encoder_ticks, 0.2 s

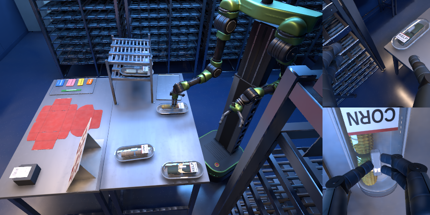R joints 5 -4 88 -36 -94 -63, 428 -315 83, 14 -2 -99, 47 88 5, 10, tips 0 -13 144, 12 14 146, -12 14 145. L joints -6 -43 140 11 -45 81, 380 248 324, 73 46 -51, 32 -88 -34, 116, tips 0 68 146, 12 -66 147, -12 -66 147. Torso joints 833. Base. Camera 1218 717 1289, -39 -61 -69, -84 54 0
2101,2007,3050,1633,977,1329,10,0,-13,144,12,14,146,-12,14,145,1975,1555,3645,2169,1533,2972,116,0,68,146,12,-66,147,-12,-66,147,833,0,0,2048

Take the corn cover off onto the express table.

2102,2006,3054,1633,976,1327,0,0,15,128,12,-9,135,-12,-9,135,1975,1555,3645,2169,1533,2972,116,0,67,146,12,-66,146,-12,-66,147,833,0,0,2048
